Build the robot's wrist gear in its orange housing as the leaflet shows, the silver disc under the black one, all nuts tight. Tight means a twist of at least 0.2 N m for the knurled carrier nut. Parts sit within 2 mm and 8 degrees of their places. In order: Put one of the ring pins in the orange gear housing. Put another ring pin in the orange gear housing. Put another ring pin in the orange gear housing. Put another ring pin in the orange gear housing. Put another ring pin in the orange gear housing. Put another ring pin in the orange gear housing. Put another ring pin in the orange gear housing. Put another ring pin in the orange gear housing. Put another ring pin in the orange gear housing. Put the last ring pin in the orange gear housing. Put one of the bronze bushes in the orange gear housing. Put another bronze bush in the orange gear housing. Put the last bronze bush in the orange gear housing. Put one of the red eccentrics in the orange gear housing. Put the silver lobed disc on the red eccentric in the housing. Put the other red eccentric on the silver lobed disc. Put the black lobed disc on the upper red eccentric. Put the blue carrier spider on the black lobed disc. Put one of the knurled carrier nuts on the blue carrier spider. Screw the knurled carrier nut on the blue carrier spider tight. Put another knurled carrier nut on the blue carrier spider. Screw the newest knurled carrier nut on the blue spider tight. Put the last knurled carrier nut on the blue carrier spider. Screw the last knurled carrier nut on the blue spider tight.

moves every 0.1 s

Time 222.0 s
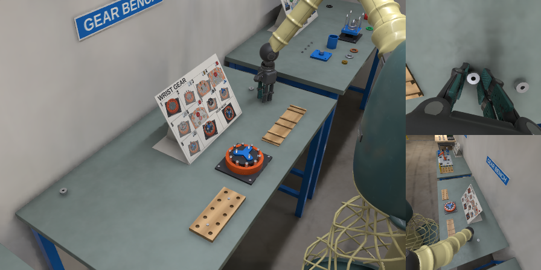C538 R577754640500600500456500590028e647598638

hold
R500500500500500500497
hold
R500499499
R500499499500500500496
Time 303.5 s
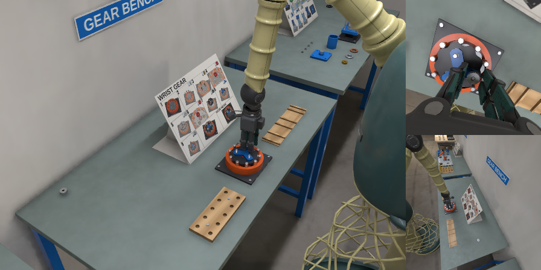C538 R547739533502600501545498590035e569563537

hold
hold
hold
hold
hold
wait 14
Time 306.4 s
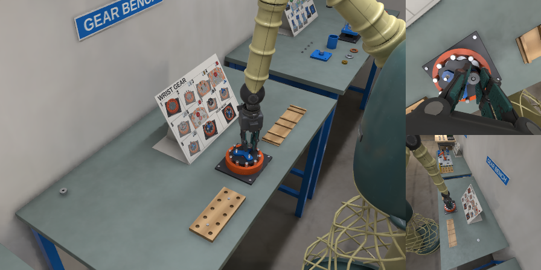C538 R547739533502600501600498508022e568563530

R500500500501533500500
R500500499501533500500
R500500499501533500500
R500500499501533500500
R500500500501534500500
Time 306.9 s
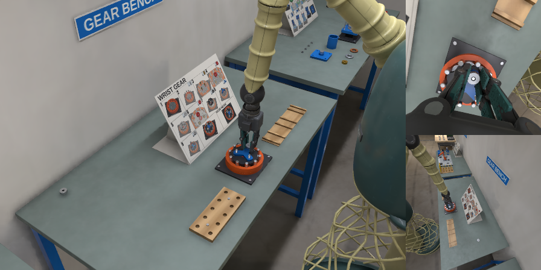C538 R547739533502600500585498448022e567563525

R500500500501534500500
R500500500501533500500
R500500499501533500500
R500500499501533501500
R500500499501534501500
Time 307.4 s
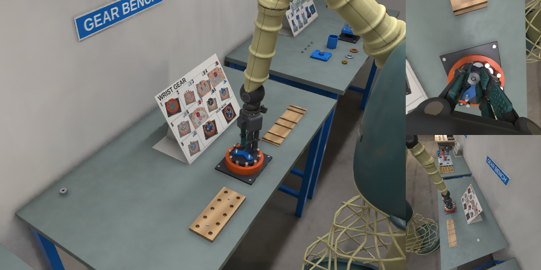C538 R547739533502600499537499407022e567563520

R500500500501534500500
R500500500501535500500
R500500499501536500500
R500500500500500500500
hold
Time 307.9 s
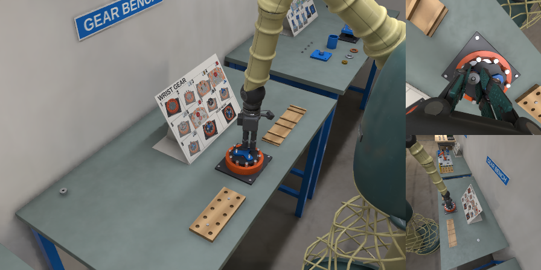C538 R547739533502600499491499400022e566564516

hold
hold
hold
R500500500500500500515
R500500500500500500513
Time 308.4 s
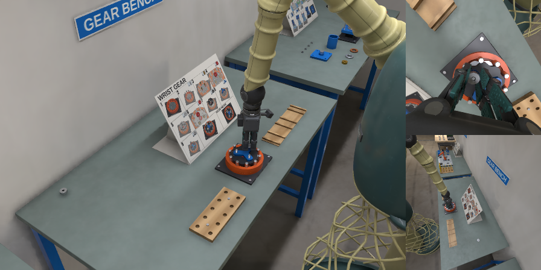C538 R547739533502600499497499400024e566564516

hold
hold
hold
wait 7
Re501499508
Re501498514
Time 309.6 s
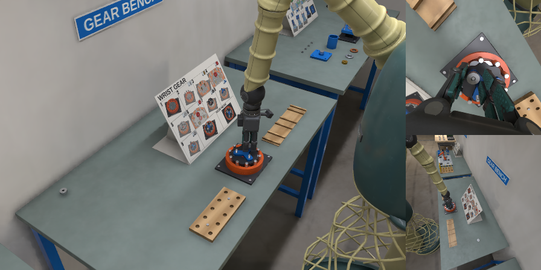C538 R547739533502600499498499400035e566564518

Re501498515
Re501499514
Re501499512
Re501499511
Re501499510
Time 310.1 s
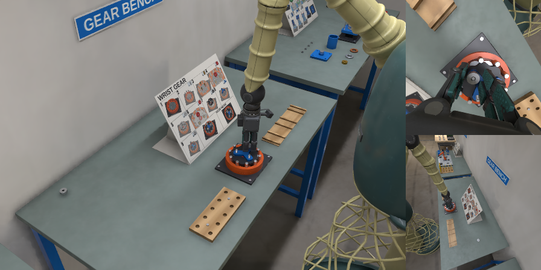C538 R547739533502600499498499400035e567563525

Re501500510
hold
Re501500509
Re501500511
hold
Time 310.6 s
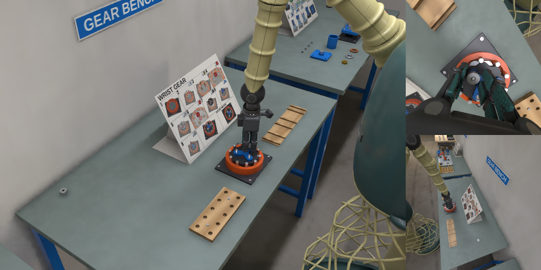C538 R547739533502600499498499400035e568563530

hold
hold
R500500499500499500500
R500500500500489500500
R500500500500478500500
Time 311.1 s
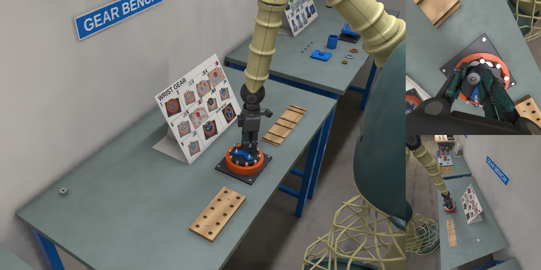C538 R547739533502600499509499400035e568563530

R500499500500474500500
R500499499499473500500
R500500499499472500500
R501500500500472500500
R500500500500473500500
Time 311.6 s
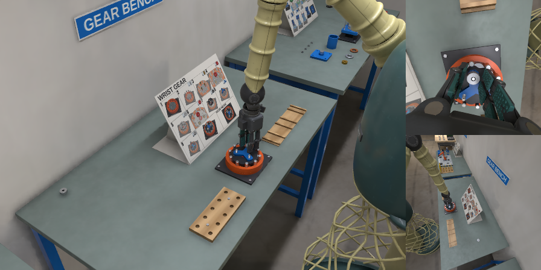C538 R547739533502600500558498418035e568563533

R500500500500473500500
R500500500500473499500
R500500500499472499500
R500500500499472500500
R501499500500473500500
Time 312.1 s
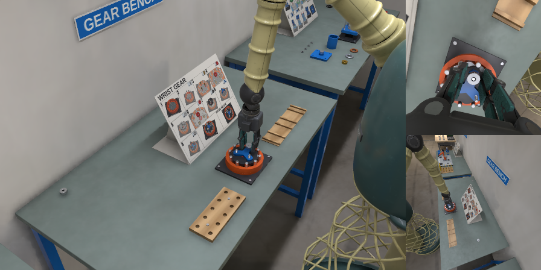C538 R547739533503600500591497459035e568563536

R501499499500473500500
R500500499500473500500
R500500500499473500500
R500500500499473500500
R500500500500473500500
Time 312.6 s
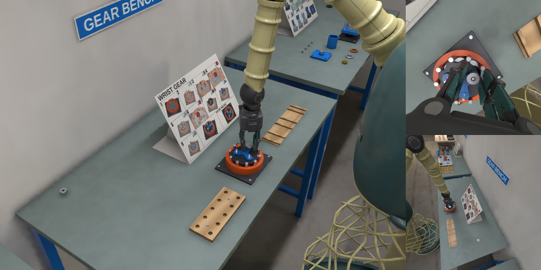C538 R547739533503600501600497509035e569563540

R500500499500472500500
R500499499500472500500
R500500500500473499500
R501500500500473499500
R500500500499473500500
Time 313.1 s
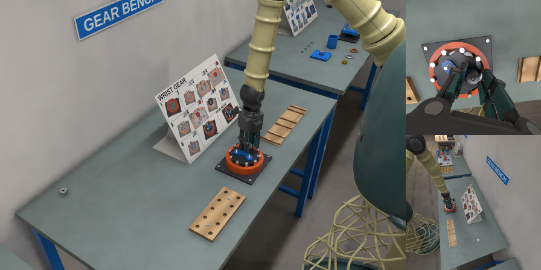C538 R547739533503600502581497558035e569564543

R500500500499473500500
R500500500500472500500
R500500500500472500500
R500500499499473500500
R500500499499473500500
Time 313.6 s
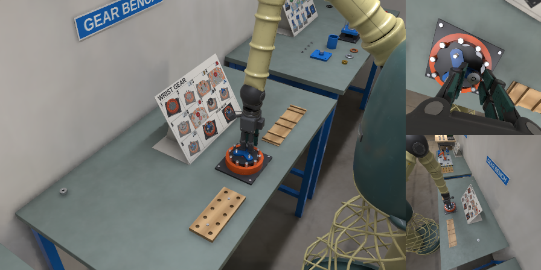C538 R547739532502600501541498591035e570565550

R501500500500473500500
R501500500500473500500
R500499499500474500500
R499499499500484500500
R500500500500494500500
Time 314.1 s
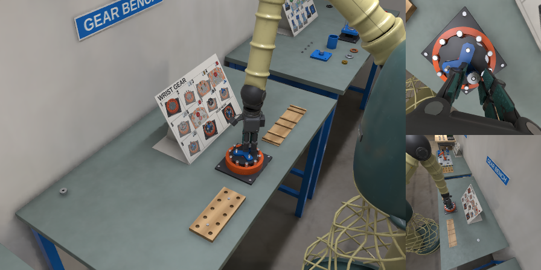C538 R547739532501600502501498600035e571566557

hold
hold
R499499500
hold
hold
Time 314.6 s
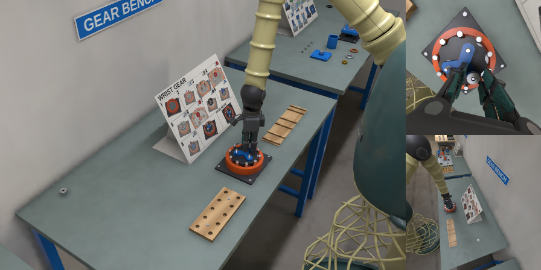C538 R547739533501600502500498600035e571566557

hold
R500500499500500500465
hold
hold
R500500500
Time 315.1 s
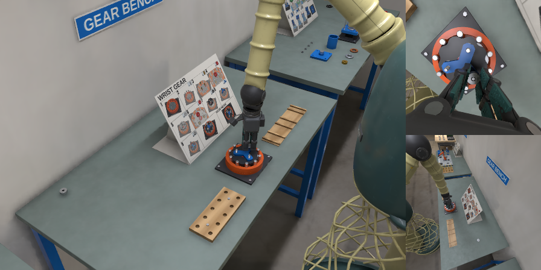C538 R547739533501600502500498600022e571566557

hold
hold
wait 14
R500500500500508500500
R500500500500524500500
R500500500501535500500
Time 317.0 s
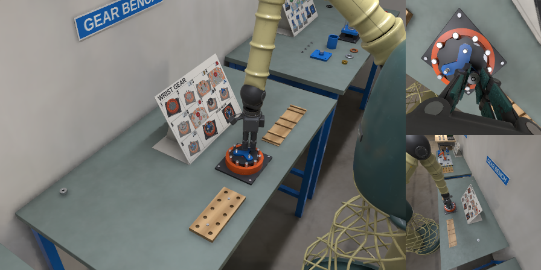C538 R547739533501600502517498599022e571566554

R500500499501538500500
R500500499501537500500
R501500499501536500500
R501500499501535500500
R501500499501535500500
